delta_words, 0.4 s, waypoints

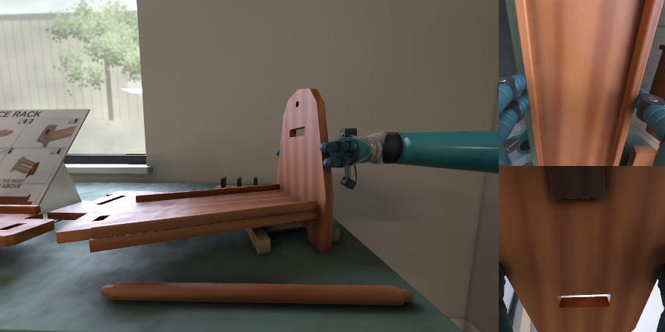R 99 8 327, -96 5 -26, 26 0 -96, 126, tips 0 -80 142, 12 82 141, -12 77 144. L -506 100 231, 0 100 0, 3 0 100, 94, tips 0 56 146, 12 -54 147, -12 -54 147. Base. Head -9 6. Camera 160, 0 10 100, 100 0 0

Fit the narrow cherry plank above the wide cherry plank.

R right 2 down 3 away 1 tipaway 0t500531509i500482507m500477507 L right 1 up 4 tipaway 0 close 15t500469498i500526499m500525499 B500500500
